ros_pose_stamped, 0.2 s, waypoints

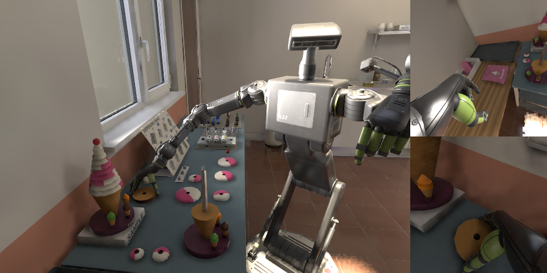R 608 -438 21, 27 23 -93, 69 -72 3, 96, tips 15 -13 123, 21 106 124, 4 103 125, -12 99 121, -28 99 105. L 472 352 412, -1 -17 -98, -100 7 0, 27, tips 15 -18 124, 15 -76 125, 6 -43 74, -10 -41 66, -22 -39 60. Base. Camera 1046 465 648, -64 -69 -35, -72 69 -4
right_pose: {position: {x: 0.6085, y: -0.4383, z: 0.0208}, orientation: {x: -0.911, y: -0.371, z: -0.172, w: 0.054}}
right_gripper: {position: 0.0960}
right_thumb: {thumb_x: 0.0149, thumb_y: -0.0131, thumb_z: 0.1227}
right_index: {index_x: 0.0215, index_y: 0.1062, index_z: 0.1241}
right_middle: {middle_x: 0.0038, middle_y: 0.1025, middle_z: 0.1253}
right_ring: {ring_x: -0.0121, ring_y: 0.0987, ring_z: 0.1214}
right_little: {little_x: -0.0279, little_y: 0.0990, little_z: 0.1051}
left_pose: {position: {x: 0.4722, y: 0.3525, z: 0.4125}, orientation: {x: 0.678, y: -0.730, z: 0.060, w: 0.064}}
left_gripper: {position: 0.0266}
left_thumb: {thumb_x: 0.0149, thumb_y: -0.0177, thumb_z: 0.1238}
left_index: {index_x: 0.0154, index_y: -0.0756, index_z: 0.1251}
left_middle: {middle_x: 0.0062, middle_y: -0.0431, middle_z: 0.0741}
left_ring: {ring_x: -0.0099, ring_y: -0.0405, ring_z: 0.0655}
left_little: {little_x: -0.0216, little_y: -0.0390, little_z: 0.0599}
base: {forward: 0.0000, left: 0.0000, turn_left: 0.000}

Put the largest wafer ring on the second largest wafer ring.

right_pose: {position: {x: 0.6110, y: -0.3846, z: 0.1081}, orientation: {x: -0.887, y: -0.424, z: -0.173, w: 0.063}}
right_gripper: {position: 0.0887}
right_thumb: {thumb_x: 0.0147, thumb_y: 0.0038, thumb_z: 0.1268}
right_index: {index_x: 0.0206, index_y: 0.0961, index_z: 0.1271}
right_middle: {middle_x: 0.0041, middle_y: 0.0977, middle_z: 0.1260}
right_ring: {ring_x: -0.0122, ring_y: 0.0989, ring_z: 0.1213}
right_little: {little_x: -0.0279, little_y: 0.0995, little_z: 0.1053}
left_pose: {position: {x: 0.4722, y: 0.3520, z: 0.4127}, orientation: {x: 0.680, y: -0.728, z: 0.060, w: 0.065}}
left_gripper: {position: 0.0261}
left_thumb: {thumb_x: 0.0151, thumb_y: -0.0182, thumb_z: 0.1238}
left_index: {index_x: 0.0154, index_y: -0.0749, index_z: 0.1249}
left_middle: {middle_x: 0.0062, middle_y: -0.0432, middle_z: 0.0742}
left_ring: {ring_x: -0.0099, ring_y: -0.0406, ring_z: 0.0654}
left_little: {little_x: -0.0214, little_y: -0.0390, little_z: 0.0600}
base: {forward: -0.0004, left: -0.0002, turn_left: 0.000}
